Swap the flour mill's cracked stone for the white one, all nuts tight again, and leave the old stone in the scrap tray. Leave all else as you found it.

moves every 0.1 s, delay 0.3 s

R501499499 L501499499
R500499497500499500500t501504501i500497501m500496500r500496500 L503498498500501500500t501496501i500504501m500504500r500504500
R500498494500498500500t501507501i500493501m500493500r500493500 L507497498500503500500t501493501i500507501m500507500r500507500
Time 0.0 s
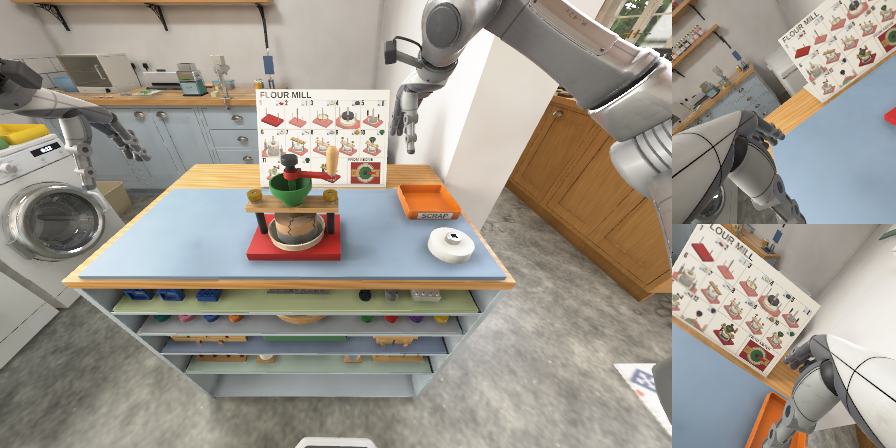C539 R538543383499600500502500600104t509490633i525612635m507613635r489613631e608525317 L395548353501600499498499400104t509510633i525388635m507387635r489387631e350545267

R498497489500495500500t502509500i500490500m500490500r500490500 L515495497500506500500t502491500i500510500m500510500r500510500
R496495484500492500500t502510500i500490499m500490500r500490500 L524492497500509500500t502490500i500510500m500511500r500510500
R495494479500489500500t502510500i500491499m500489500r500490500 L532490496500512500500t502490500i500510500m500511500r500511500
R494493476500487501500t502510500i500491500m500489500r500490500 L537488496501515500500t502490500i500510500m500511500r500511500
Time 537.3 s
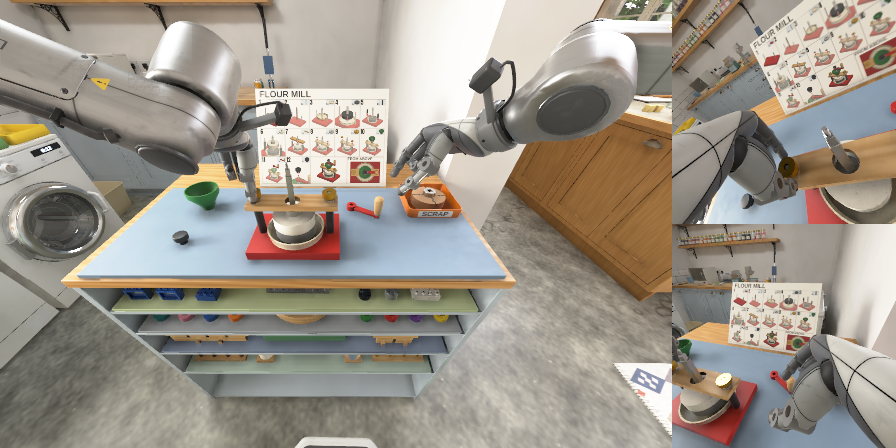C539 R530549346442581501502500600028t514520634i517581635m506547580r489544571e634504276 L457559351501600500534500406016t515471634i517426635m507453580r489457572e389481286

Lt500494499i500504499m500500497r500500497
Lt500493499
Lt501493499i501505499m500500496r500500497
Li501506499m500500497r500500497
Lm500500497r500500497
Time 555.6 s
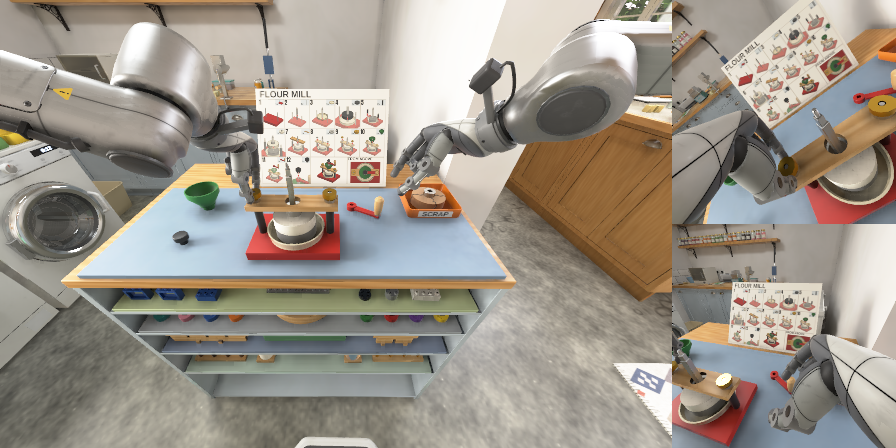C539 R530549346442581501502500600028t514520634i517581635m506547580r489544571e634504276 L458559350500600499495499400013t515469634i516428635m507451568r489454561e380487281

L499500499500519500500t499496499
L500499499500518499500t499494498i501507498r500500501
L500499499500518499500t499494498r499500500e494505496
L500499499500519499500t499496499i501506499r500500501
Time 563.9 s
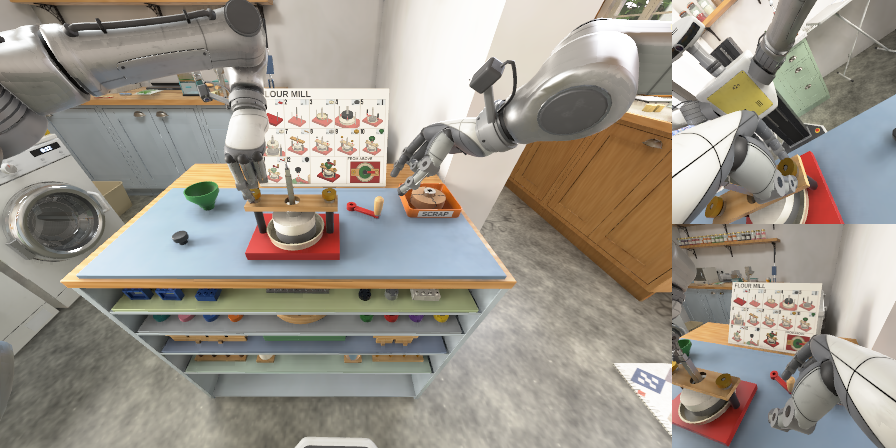C539 R530549346442581501502500600028t514520634i517581635m506547580r489544571e634504276 L457559350500600500490500599012t515469634i517430635m507452568r489454561e398511317

L500499499500500500500t499485496
Lt499485496
Lt499485496
Lt499485496
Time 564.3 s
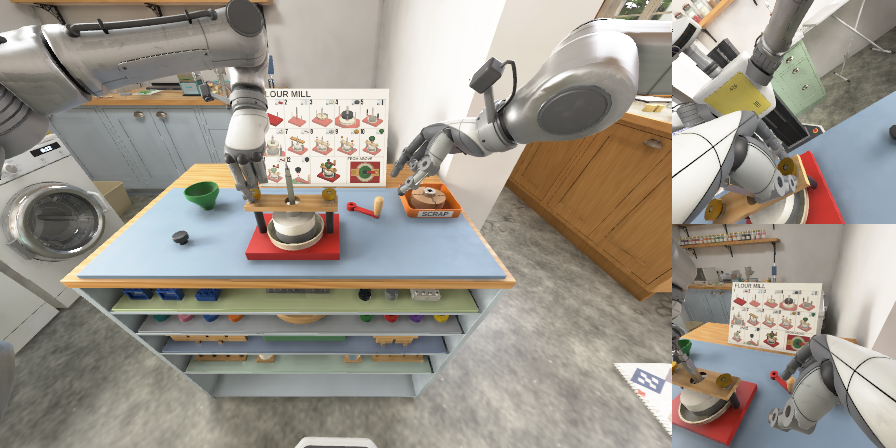C539 R530549346442581501502500600028t514520634i517581635m506547580r489544571e634504276 L457559350500600501491499600012t515469634i517430635m507452568r489454561e398511317

Lt499485496
Lt499485496
L499499499500502500500t499485496
L500499499500504500500t499485496
L500499499500505500500t499485496
L500499499500505500500t498485496
L500499499500505500500t498485496
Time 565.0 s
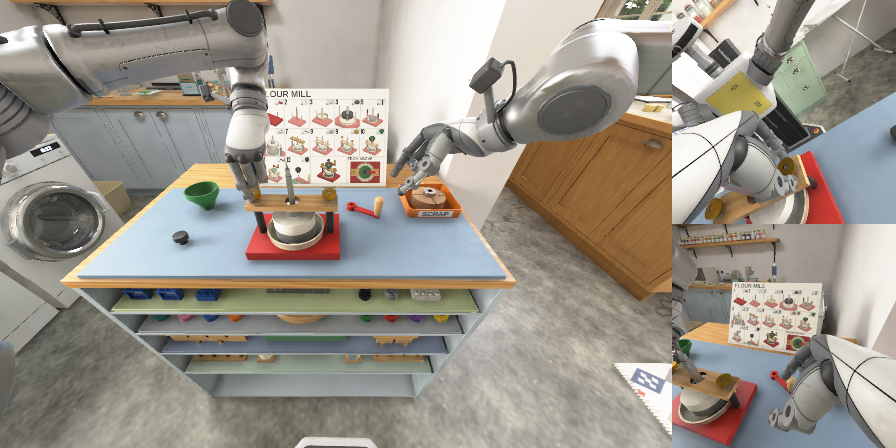C539 R530549346442581501502500600028t514520634i517581635m506547580r489544571e634504276 L457559350500600500492500600012t515468634i517430635m507452568r489454561e398511317

L499499498500505500500t498485496
L499499498500505500500t498485496
Lt498485496
L500500499501502500500t498485496
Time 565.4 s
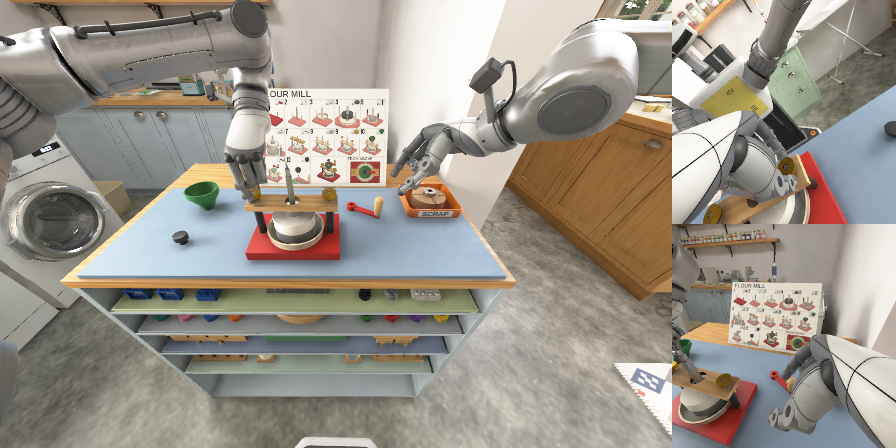C539 R530549346442581501502500600028t514520634i517581635m506547580r489544571e634504276 L457559350500600500498500600012t515468634i517430635m507452568r489454561e399512318

L500500499501502500500t498485496
L499499499500502500500t498485496
L499500499500502500500t498485495
L500500499500503500500t498485495
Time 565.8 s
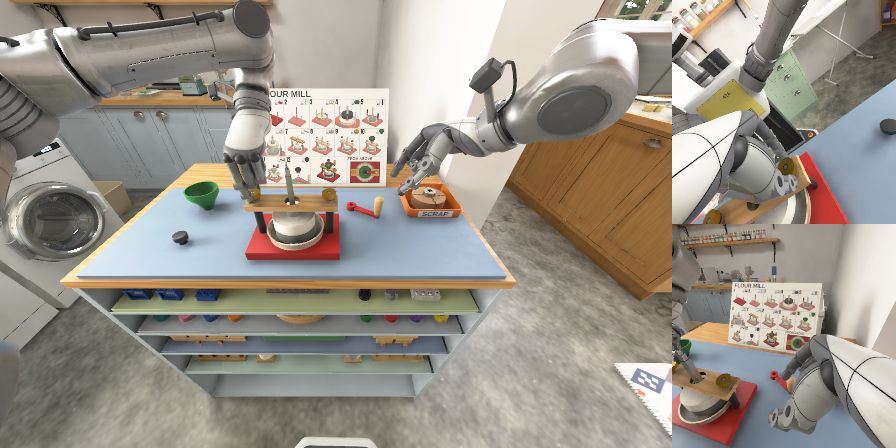C539 R530549346442581501502500600028t514520634i517581635m506547580r489544571e634504276 L457559350500600501502499600012t515468634i517430635m507452568r489454561e400512318

L499499499500500500500t498485496
Lt498485496
L499499499500499500500t498485496
Lt498485496
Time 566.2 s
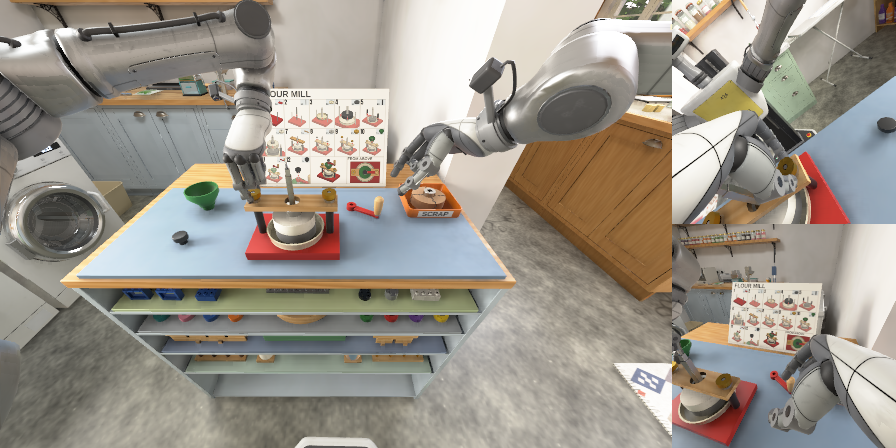C539 R530549346442581501502500600028t514520634i517581635m506547580r489544571e634504276 L457559350500600500505500600012t515468634i517430635m507452568r489454561e400512318

Lt498485496
Lt499492498i501509498
Lt500499500i500501500
Lt500501500i500499500
hold
Lt500501500i501500500
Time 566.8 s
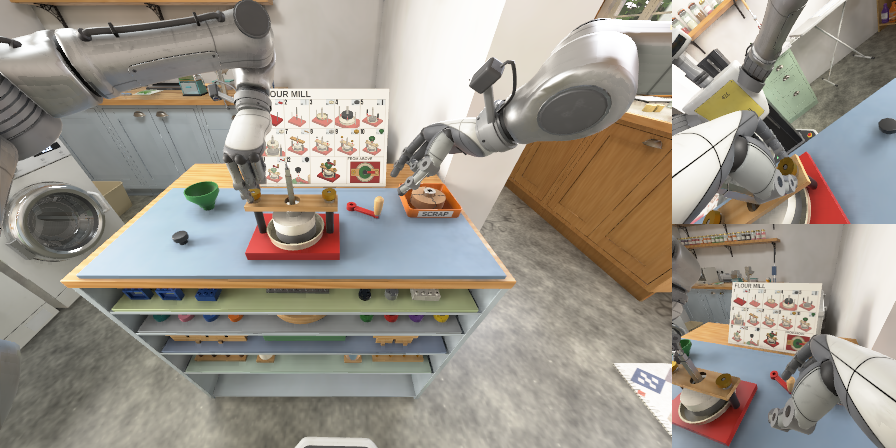C539 R530549346442581501502500600028t514520634i517581635m506547580r489544571e634504276 L457559350500600500503500600013t515469634i516429635m507452568r489454561e400512318

Lt500501500i501499500
Lt499504500i500496500
Lt499509500i500491500m500501505r500502505
Lt499507500i500493500m500502508r500501506
Li499497500m500502508r500501506
Lm499500507r500501506
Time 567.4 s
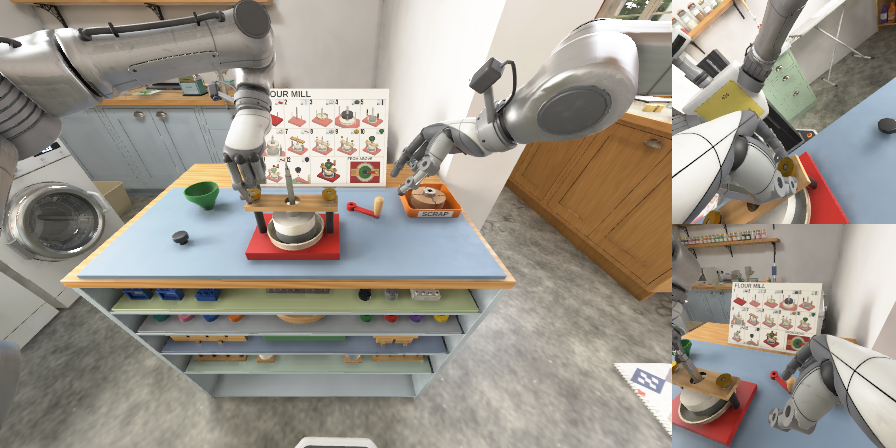C539 R530549346442581501502500600028t514520634i517581635m506547580r489544571e634504276 L457559350500600500503500600018t515473634i517425635m507452568r489454561e400512318

Lt500501500
hold
Lr500500501
Lm500500501r500500501
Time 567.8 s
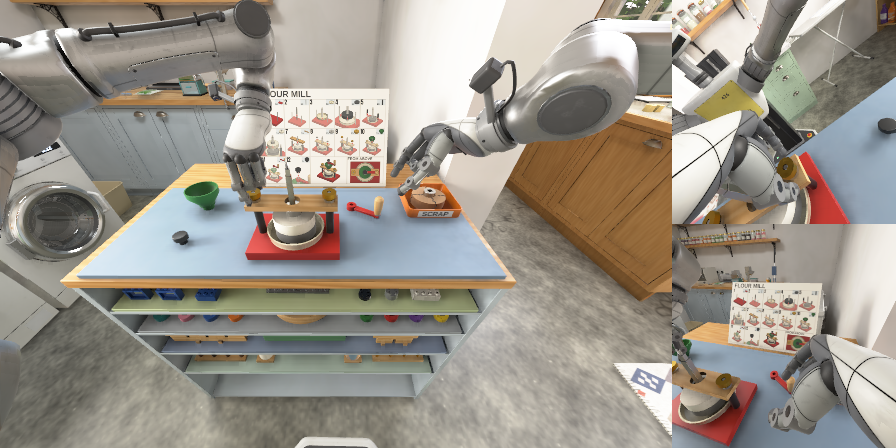C539 R530549346442581501502500600028t514520634i517581635m506547580r489544571e634504276 L457559350500600500503500600026t514478634i516420636m507454578r489456569e400512318

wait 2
L500494499t499503500i500498500
L499488499t499506500i500494500
L496481500500497500500t498509500i500491500e504486495
L493478501500493500500t499508500i500492500e503480491
L490482503501489500500
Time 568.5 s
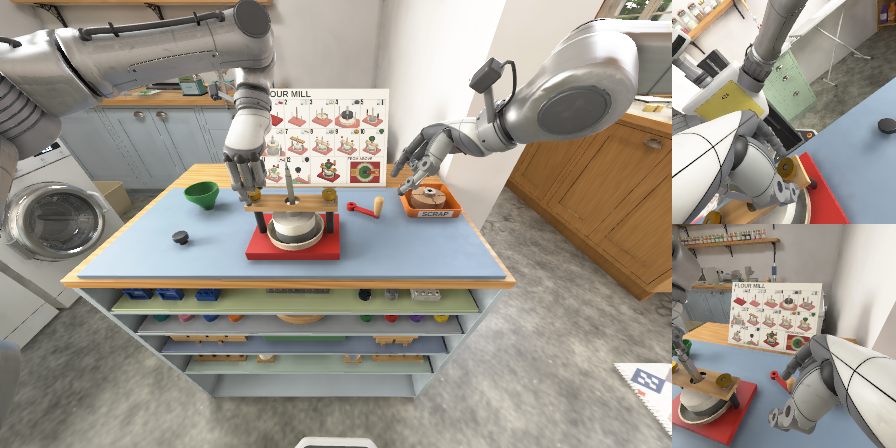C539 R530549346442581501502500600028t514520634i517581635m506547580r489544571e634504276 L457558350500600500503500600028t514480634i516418636m507454580r489457571e400511318

L488490504501486500500
L487496505500483500500
L487497505500483500500e490498493
L487496504500483500500
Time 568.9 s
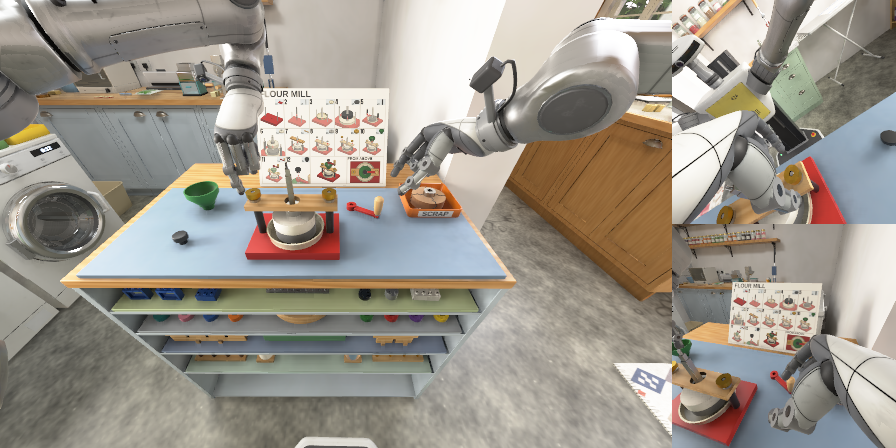C539 R530549346442581501502500600028t514520634i517581635m506547580r489544571e634504276 L454551352500600501492499600041t512489634i516410636m506453580r489457571e398505314

L487495503500483500500
L487495504500483500500
L487496505501483500500
L487496505501483500500
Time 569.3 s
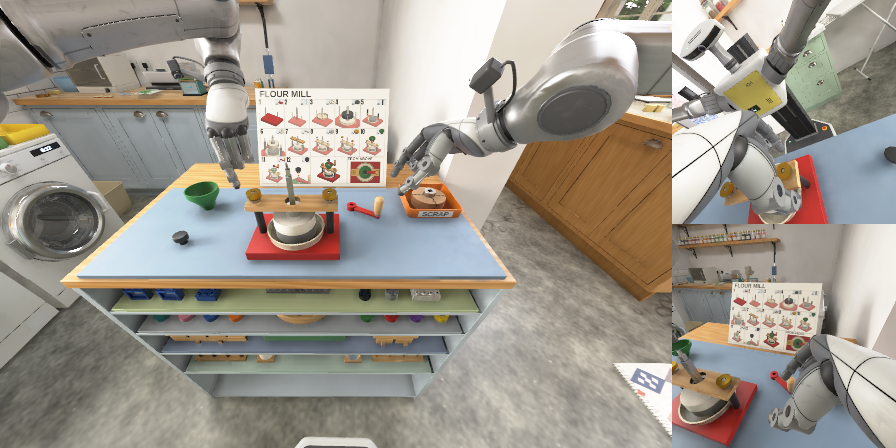C539 R530549346442581501502500600028t514520634i517581635m506547580r489544571e634504276 L449550354499600500467499595042t512489634i516409636m506453580r489457571e394505311

L487496504500483500500e491498491
L487497504500483500500
L488498505500483500500
L489499506500483500500
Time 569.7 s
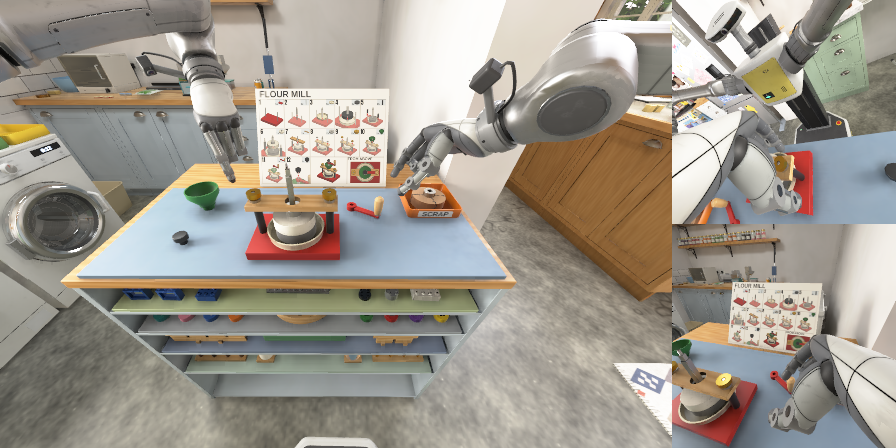C539 R530549346442581501502500600028t514520634i517581635m506547580r489544571e634504276 L444548356499600501445499584042t512489634i516409636m506453580r489457571e389504307

L489499507501483499500
L489500507501484500500
L489501507500484500500e493499493
L489502507500483500500
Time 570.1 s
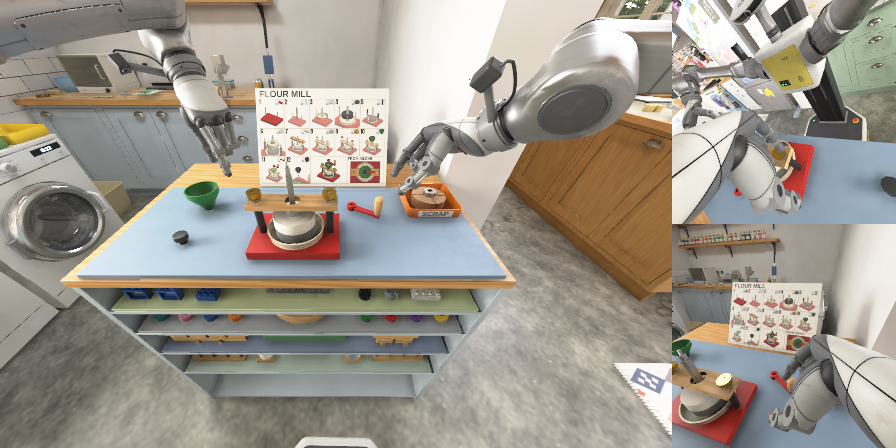C539 R530549346442581501502500600028t514520634i517581635m506547580r489544571e634504276 L439547359499600500427499568042t512489634i516409636m506453580r489457571e384505303

L489501507501483500500
L489501507501483500500
L489501507501483500500
L489501507500483500500
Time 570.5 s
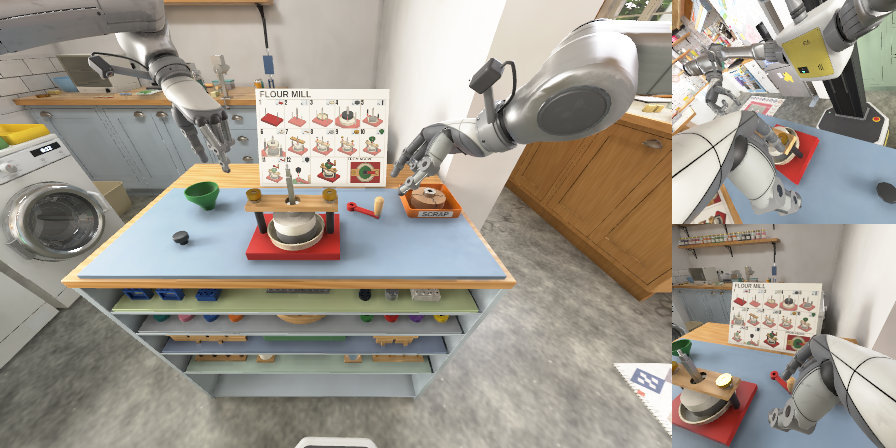C539 R530549346442581501502500600028t514520634i517581635m506547580r489544571e634504276 L435549363499600500412499548042t512489634i516409636m506453580r489457571e381505299

L489501507500483500500e494499492
L489501507501483500500
L490500507501483500500
L490501507501483500500
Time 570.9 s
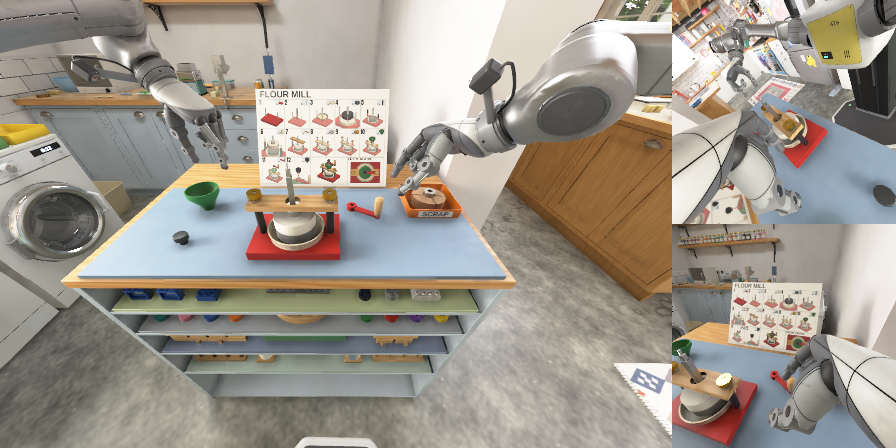C539 R530549346442581501502500600028t514520634i517581635m506547580r489544571e634504276 L430549366499600499403499526042t512489634i516409636m506453580r489457571e377505296

L490502507501483500500
L489502507500483500500e495499492
L489501507500483500500
L490500506501483500500
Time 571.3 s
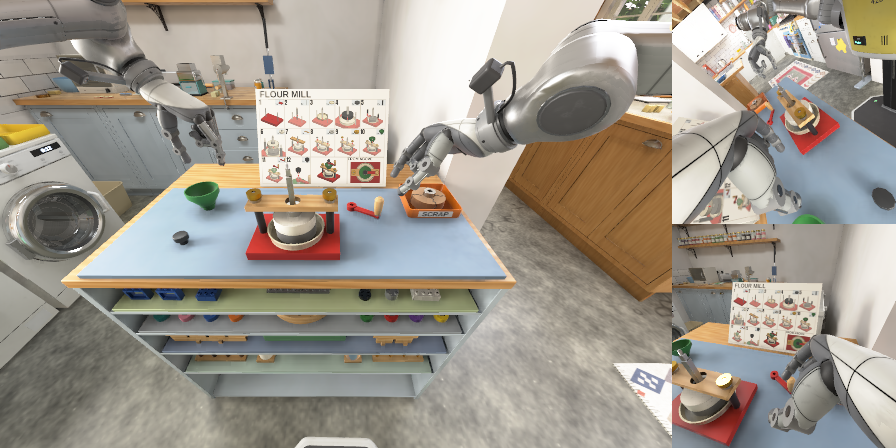C539 R530549346442581501502500600028t514520634i517581635m506547580r489544571e634504276 L426550370499600499400499501042t512489634i516409636m506453580r489457571e374505291

L489501506501483500500
L489501506501483500500
L490502507501484500500e497497493
L490501506501484500500
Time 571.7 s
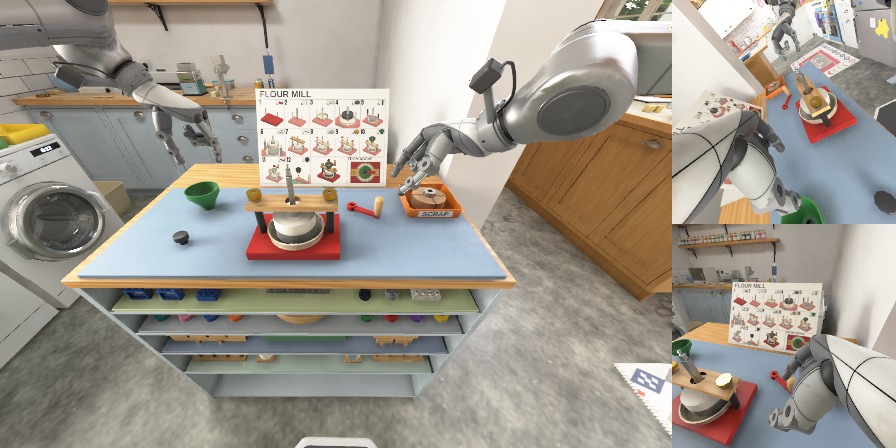C539 R530549346442581501502500600028t514520634i517581635m506547580r489544571e634504276 L422551373499600499403499477042t512489634i516409636m506453580r489457571e371504287

L490502506500483500500
L490504506500483500500
L491507506501483500500
L492510506501483500500
